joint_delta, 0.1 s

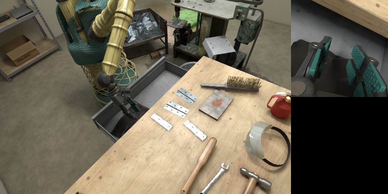R joints 139 22 -84 112 -81 56 -111, 324 -913 861, 48 -40 -78, -60 -80 4, 40. Torso joints 408. Camera 469 -1481 1673, -7 63 -77, 99 -4 -13

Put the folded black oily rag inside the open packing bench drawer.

R505547484456494514490499
